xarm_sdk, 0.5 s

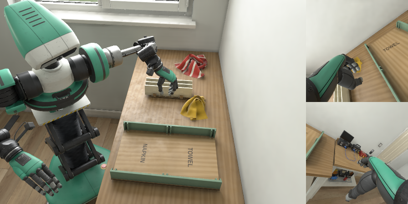R 540 -206 203, 36 15 -92, 85 36 39, 96, tips 15 -12 123, 21 106 124, 4 106 125, -13 107 122, -28 104 102. L 404 405 224, -6 -6 -100, -59 -80 8, 22, tips 15 -29 124, 21 -65 125, 4 -65 125, -12 -66 122, -27 -68 109. Base. Camera 1125 -187 975, -61 44 -66, 58 82 0
right.set_servo_cartesian([540.0, -205.7, 202.7, 157.1, -0.1, 112.9])
right.set_gripper_position(850)
right.move_thumb(15.0, -12.0, 123.1)
right.move_index(21.1, 105.7, 124.2)
right.move_middle(4.0, 106.3, 125.3)
right.move_ring(-12.5, 106.8, 121.6)
right.move_little(-28.2, 104.4, 102.2)
left.set_servo_cartesian([404.1, 405.1, 223.6, 175.5, 0.7, -36.7])
left.set_gripper_position(194)
left.move_thumb(15.3, -28.6, 124.4)
left.move_index(20.8, -65.5, 125.0)
left.move_middle(4.1, -65.5, 124.9)
left.move_ring(-12.4, -66.0, 121.6)
left.move_little(-27.4, -67.8, 109.4)
base.move(0.0, 0.0, 0.0)

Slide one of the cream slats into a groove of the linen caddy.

right.set_servo_cartesian([539.2, -205.5, 202.8, 157.1, -0.1, 113.0])
right.move_thumb(14.9, -11.9, 123.1)
right.move_index(21.1, 105.6, 124.3)
right.move_middle(3.9, 106.2, 125.3)
right.move_ring(-12.6, 106.7, 121.6)
right.move_little(-28.2, 104.3, 102.2)
left.set_servo_cartesian([407.5, 413.3, 198.8, 177.6, 4.8, -26.1])
left.set_gripper_position(195)
left.move_thumb(15.4, -28.4, 124.5)
left.move_middle(4.1, -65.6, 124.8)
left.move_ring(-12.4, -66.1, 121.7)
left.move_little(-27.3, -67.6, 109.3)
base.move(-0.2, 0.1, 0.0)
